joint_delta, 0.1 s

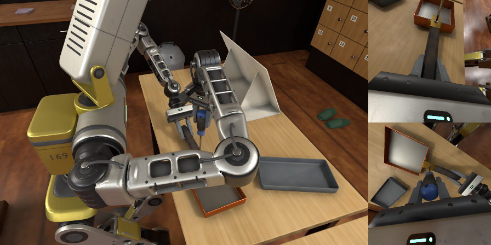R joints 100 12 -75 102 -76 105 -133, 344 10 218, -1 0 -100, -73 69 0, 33. L joints -65 112 27 130 -22 13 -98, 321 133 35, 16 -80 -57, -98 -20 0, 29. Torso joints 301. Base. Camera 177 -550 732, 14 73 -67, 98 -18 1

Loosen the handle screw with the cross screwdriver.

R503498502496502502499467 L498500501500500500499471 B500500500
